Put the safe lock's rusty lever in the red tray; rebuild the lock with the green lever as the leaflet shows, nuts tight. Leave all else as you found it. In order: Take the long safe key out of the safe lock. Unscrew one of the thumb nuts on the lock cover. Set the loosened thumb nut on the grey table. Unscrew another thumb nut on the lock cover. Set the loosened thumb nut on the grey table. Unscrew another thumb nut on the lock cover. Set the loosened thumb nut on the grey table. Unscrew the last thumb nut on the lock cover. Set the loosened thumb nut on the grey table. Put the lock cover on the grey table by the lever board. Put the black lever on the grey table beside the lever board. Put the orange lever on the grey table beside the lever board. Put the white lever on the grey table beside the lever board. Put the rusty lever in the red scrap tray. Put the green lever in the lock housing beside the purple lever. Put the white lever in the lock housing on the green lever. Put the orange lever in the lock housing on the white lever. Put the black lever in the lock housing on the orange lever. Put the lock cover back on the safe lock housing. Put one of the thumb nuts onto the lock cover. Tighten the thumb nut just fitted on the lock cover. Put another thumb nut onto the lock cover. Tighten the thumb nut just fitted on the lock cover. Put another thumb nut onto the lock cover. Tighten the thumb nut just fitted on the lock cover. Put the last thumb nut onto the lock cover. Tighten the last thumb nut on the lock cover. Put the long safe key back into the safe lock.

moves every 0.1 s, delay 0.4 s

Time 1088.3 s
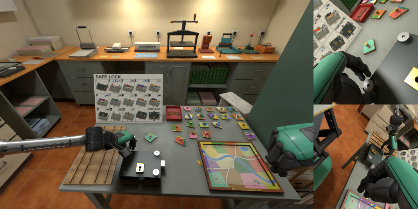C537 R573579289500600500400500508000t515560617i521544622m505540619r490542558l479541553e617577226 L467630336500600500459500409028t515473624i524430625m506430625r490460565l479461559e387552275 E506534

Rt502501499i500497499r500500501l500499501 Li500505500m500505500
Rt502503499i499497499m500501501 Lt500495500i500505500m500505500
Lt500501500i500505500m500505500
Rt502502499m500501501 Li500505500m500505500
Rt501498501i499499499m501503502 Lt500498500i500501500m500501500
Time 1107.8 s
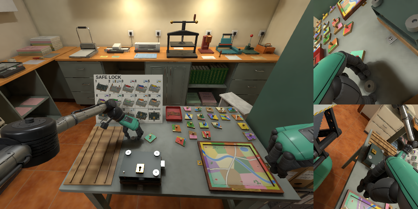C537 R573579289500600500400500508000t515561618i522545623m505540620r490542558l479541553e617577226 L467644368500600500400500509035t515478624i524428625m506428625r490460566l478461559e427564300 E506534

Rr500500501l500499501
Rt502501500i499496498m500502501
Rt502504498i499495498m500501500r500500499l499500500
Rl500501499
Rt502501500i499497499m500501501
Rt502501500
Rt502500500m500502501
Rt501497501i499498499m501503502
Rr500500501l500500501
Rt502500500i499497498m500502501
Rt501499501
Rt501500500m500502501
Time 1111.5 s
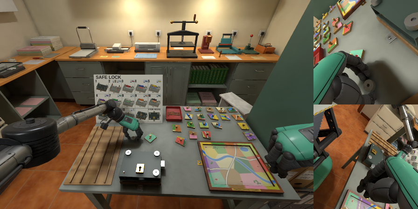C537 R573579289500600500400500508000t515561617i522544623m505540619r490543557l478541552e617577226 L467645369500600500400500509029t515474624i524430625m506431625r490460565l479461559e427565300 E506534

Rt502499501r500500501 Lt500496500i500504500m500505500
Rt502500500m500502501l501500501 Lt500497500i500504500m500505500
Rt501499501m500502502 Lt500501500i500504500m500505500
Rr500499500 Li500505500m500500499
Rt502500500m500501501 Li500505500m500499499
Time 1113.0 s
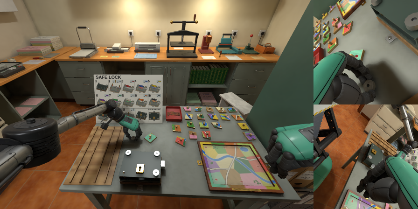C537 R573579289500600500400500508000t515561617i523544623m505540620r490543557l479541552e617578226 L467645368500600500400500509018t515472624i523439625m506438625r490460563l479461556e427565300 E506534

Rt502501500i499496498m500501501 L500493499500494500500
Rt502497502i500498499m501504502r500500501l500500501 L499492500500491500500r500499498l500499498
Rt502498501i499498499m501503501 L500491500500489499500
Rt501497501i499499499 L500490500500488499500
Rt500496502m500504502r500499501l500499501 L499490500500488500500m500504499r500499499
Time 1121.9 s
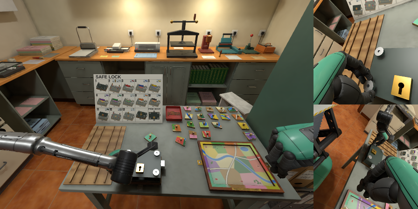C537 R573579289500600500400500508000t515561618i523546624m505541620r490542559l478541553e617577226 L467628314500600500563500423017t515471624i524440625m506438625r489457556l478459551e403551292 E506534

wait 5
L500500500500507500500
L500500499500516500500e491491495
L500499499500526500500e484486489
L500499500500533500500e477486483
L500499500500536500500e474486478
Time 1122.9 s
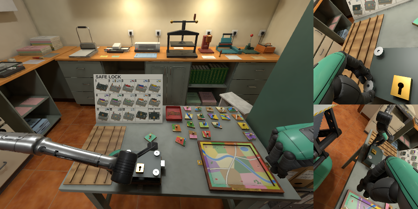C537 R573579289500600500400500508000t516560618i523546624m505541620r490542559l478541553e617577226 L467629315500600500562500422017t515471624i524440625m506438625r489457556l478459551e403551292 E506534

L500500499500537500500t500491498i499505498m500505498e472492472
L500500500500537500500t500490498e471495467
L500500499500537499500t500489497i499506498m500506498e474499466
L500500499500537499500i499505498l500500499e478497468
L500501500500537500500e483496474
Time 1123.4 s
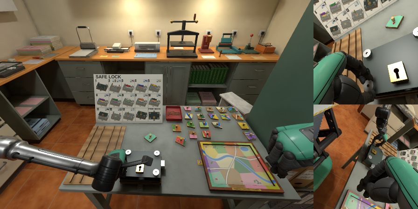C537 R573579289500600499400500508000t516560618i523546624m505541620r490542559l478541553e617577226 L467629315500600500514500401017t516471624i524440626m506439625r489457556l478459551e391545283 E506534

L500501500500537500500e488494481
L500502500500537499500e492496487
L499501500500535499500e496495494
L499500500500532499500e502491503
L500501501499530500500e505489510
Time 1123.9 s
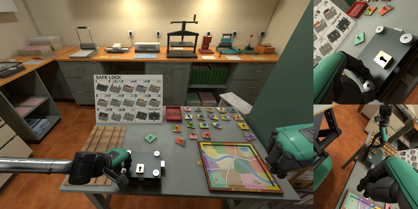C537 R573580289500600500400500508000t516560618i523546624m505541620r490542559l478541553e617578226 L467630315499600500449499414017t516471624i523440625m507439625r489457556l478459551e382544269 E506534

L500500501499529500500t498489498e507490513
L500501501500529500500e506500511
L499501501500532500500e505510508
L500501501499535500500e509511513
L500501501499537500500
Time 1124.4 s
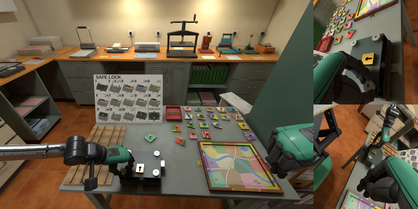C537 R573580289500600500400500508000t516560618i523546624m505541620r490542559l478541553e617578226 L467630315499600500409499459017t517471624i523440625m507439625r489457556l478459550e382539271 E506534

L500501501499538499500
L500501501499538499500
L501501501499537500500t497490497
L501501501500537501500e524502526
L500501501500537501500e526500526
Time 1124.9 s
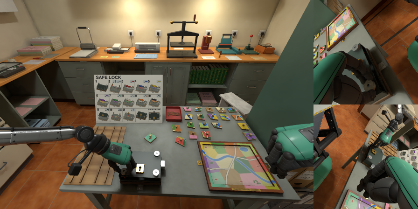C537 R573579289500600500400500508000t516560618i523546624m505541620r490542559l478541553e617578226 L467629315499600501402499519016t516471625i523440625m507439625r489457556l478459550e387543278 E506534

L500500501499538501500e526501524
L501500501499538501500e527502522
L501500501500538500500e527502520
L501500501500537500500t496490497e527500518
L501500501500537501500e527500517
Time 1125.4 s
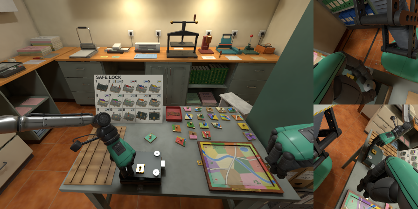C537 R573579289500600500400500508000t516560618i523546624m505541620r490542559l478541553e617578226 L468629315500600501435499576016t516471624i523440625m507439625r489457556l478459550e398544290 E506534

L502500501500537501500e526499516
L502500501500537501500e524498513
L502500501500538501500e523498511
L501500500500538501500e521496510
L502500500500537501500e519496508
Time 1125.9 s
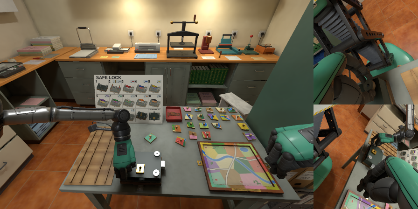C537 R573579289500600500400500508000t516560618i523546624m505541620r490542559l478541553e618578226 L468630315501600501497499600017t515471624i523440625m507438625r489457556l478459550e411544299 E506534

L502500500500537501500e516496507
L502500500501536501500e514494505
L502500500501530501500e511495504
L502500500500522501500t499493498i500504499m499505498
L502500499500512501500t500498499i500501499m500502499
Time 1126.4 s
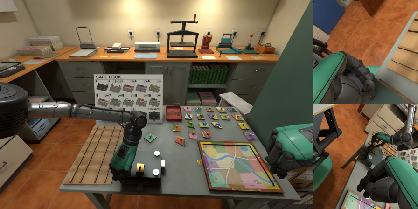C537 R573579289500600500400500508000t516560618i523546624m505541620r490542559l478541553e617578226 L467629314501600500561499580017t514470624i523439625m507438625r489457556l478459550e420542303 E506534

L502500499t500501500i500499500m500499500
L502500499500501500500t500501500
Lt499502500i500499500m500498500
Lt499503500i500498500m500498500
L500500500t500506500i499493500m500494500r500501501l500501501
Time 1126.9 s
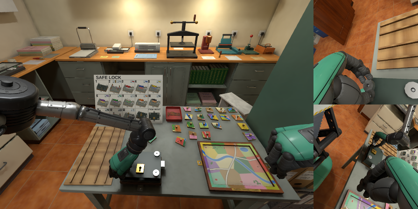C537 R573580289500600500400500508000t516560618i523546624m505541620r490542559l478541553e617578226 L467630314500600500587499549018t515471624i524439625m507437625r489457556l478459550e423540304 E506534

L500500500i499491500m500494500r500501502l501503503
Lr500502506l500501504
Li500498500r500501504l501501503
Ll501500505
Lr501502503
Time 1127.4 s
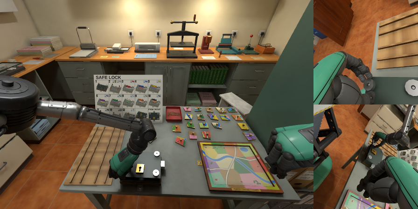C537 R573579289500600500400500508000t516560618i523546624m505541620r490542559l478541553e617578226 L468630314501600500587499549029t514476624i523433625m507432625r490458556l478459551e423540304 E506534

Lr501502503l500500503
Lr500501503l500500502
hold
Lr500499501
Lr500499501
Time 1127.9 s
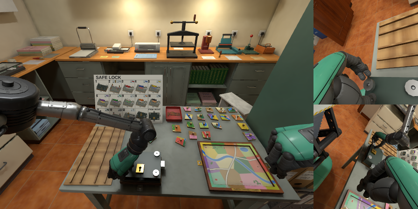C537 R573579289500600500400500508000t516560618i523546624m505541620r490542559l478541553e617578226 L468630314500600500587499549034t514478624i523429625m507429625r490460563l479461558e423540304 E506534

Lr500499501
hold
Lr500500501
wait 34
L500500500500492500500
L499500500500483500500
L499500500500469500500
L499500500500458500500e486506495
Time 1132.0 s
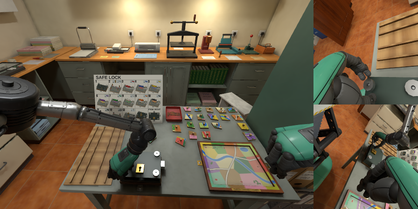C537 R573579289500600500400500508000t516560618i523546624m505541620r490542559l478541553e617578226 L468630314500600500587499549034t514478624i523429625m507429625r490460566l479461559e423540304 E506534

L500500500500453499500e482505493
L499499500500452499500e477505490
L499499500500451499500e473504487
L499500500500451500500e471504484
L500500500500452500500e469503481
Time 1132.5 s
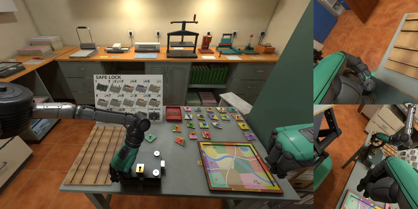C537 R573579289500600500400500508000t516560618i523546624m505541620r490542559l478541553e617577226 L468629314500600501545499589034t515478624i523429625m507429625r490460566l479461559e418543302 E506534

L500500500500452499500e467501478
L500501499500452499500e466500475
L499500500500451499500e466498472
L499499500500451499500e468496470
L499500499501452499500e470496468
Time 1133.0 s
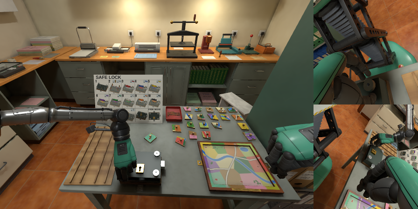C537 R573579289500600500400500508000t516561618i523546624m505541620r490542559l478541553e617578226 L468630315499600501459499591034t515478624i523429625m507429625r490460566l479461559e403545293 E506534

L500500499501452499500e473495468
L500499500501452499500
L500499500501457499500
L501499499500463499500
L502499499500467500500e490502483
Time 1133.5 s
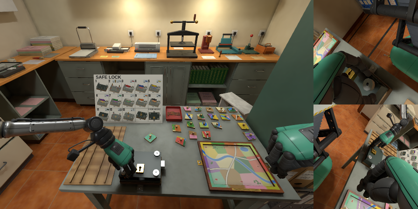C537 R573579289500600500400500508000t516560618i523546624m505541620r490542559l478541553e617578226 L467630315499600500404499526034t515478624i523429625m507429625r490460566l479461559e387543278 E506534

L502499499500468500500e491509482
L501500499501468500500e492514482
L500500499501467500500e494516485
L500500499500463500500e497519489
L500499501500459500500e501520495
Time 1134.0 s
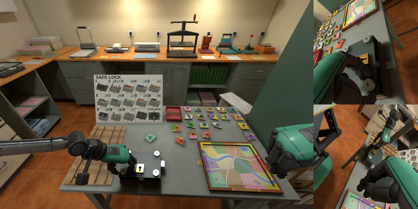C537 R573580289500600499400500508000t516560618i523546624m505541620r490542559l478541553e617578225 L467630315499600499409499459034t515478624i523429625m507429625r490460566l479461559e381544267 E506534

L500498501501455500500e507519505
L501499500501453500500e513522516
L501500500501451500500e520526524
L501500500500451501500
L500499500500451501500
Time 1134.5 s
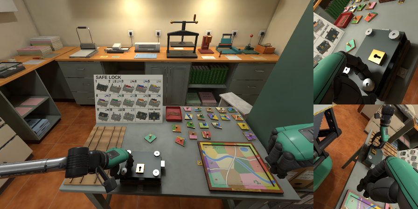C537 R573580289500600500400500508000t516561618i523546624m505541620r490542559l478541553e617578226 L467630315500600499456499410034t515478624i523429625m507429625r490460566l479461559e381553264 E506534

L500500500500452501500t500499500i500501500m500501500e535528530
L500501499499461501500t501498500m500502500e531521524
L501500500499473502500t501500500m500501500e523515516
L500500499499485502500t500498500m500501500
Lt500494499i500503500m499503499r500500498l500500499
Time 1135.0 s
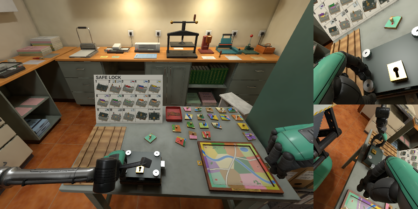C537 R573579289500600500400500508000t516560618i523546624m505541620r490542559l478541553e617578226 L467629314502600501542500409034t515478624i523429625m507429625r490460566l479461559e394567276 E506534

Lt500501500i501500500m499500500r500499500l501500500
L500500500t500500501i500501500m500501500r500500501l500500501
Lt500498500i500504500m500504500r500500501l500500501
Lt500496500
Lt500495500i500504500m500505500
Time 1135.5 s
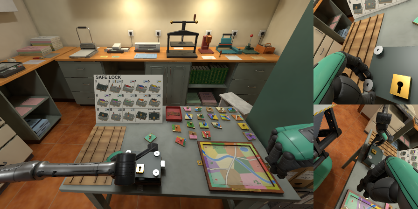C537 R573579289500600500400500508000t516560618i523546624m505541620r490542559l478541553e617578226 L467630314500600500564500423029t515475624i524431625m506432625r490460566l479461559e400571281 E506534

Li500505500m500504500
Lt500496500m500499500
Lt500501500i500505500m500499500
Lt500497499i500501499m500503499
Lt500492498i499503499m500505499r500500497l500500498
Lt500494499i499501499m500503499l501500497
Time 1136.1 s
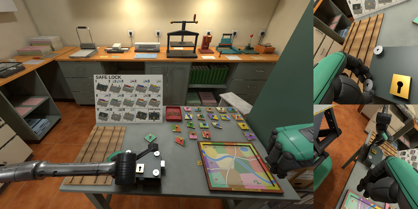C537 R573579289500600500400500508000t516561618i523546624m505541620r490542559l478541553e617578226 L467630314500600500563500423020t515471625i524437626m506435625r490460566l479461560e400571281 E506534

Li499502499m500503499r500500497
Lt501493498i500503499r500500497l501499497
Lm500504499r500500497
L500500500500504500500r500500497l500500498
L500500500500511500500r500500497l500500498
L500500501500521499500
